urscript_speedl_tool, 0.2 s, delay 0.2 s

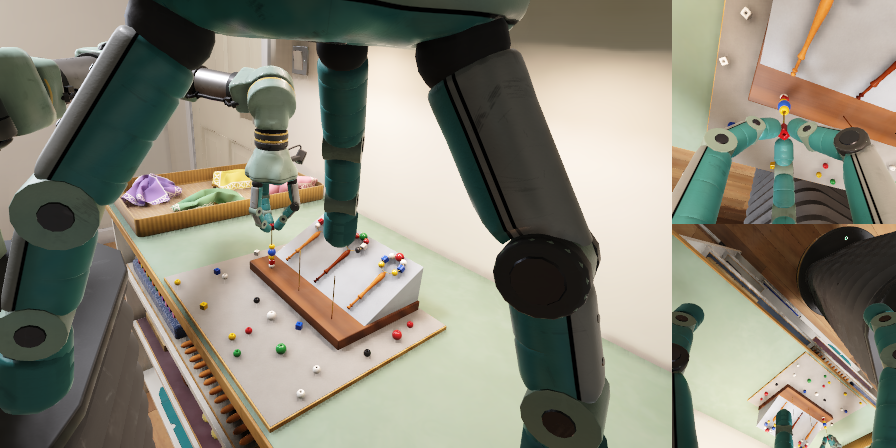R -3 88 116, 0 100 0, -79 0 62, 142, tips 0 -82 147, 71 41 147, -71 41 147. L -104 318 701, 0 100 0, 100 0 -3, 9, tips 0 12 146, 11 -6 147, -11 -6 147. Base. Camera 448, 3 41 91, 100 -7 0

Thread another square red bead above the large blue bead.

speedl(in_tool([0.000, 0.000, 0.000, 0.00, 0.00, 0.00]), a=5) # right
rq_move(0) # right
set_thumb([0.000, 0.000, 0.000]) # right
set_index([0.000, 0.000, 0.000]) # right
set_middle([0.000, 0.000, 0.000]) # right
speedl(in_tool([-0.001, 0.004, 0.028, 0.00, 0.00, 0.00]), a=5) # left
rq_move(255) # left
set_thumb([0.000, 0.000, 0.000]) # left
set_index([0.000, 0.000, 0.000]) # left
set_middle([0.000, 0.000, 0.000]) # left
set_base([0.000, 0.000, 0.00])
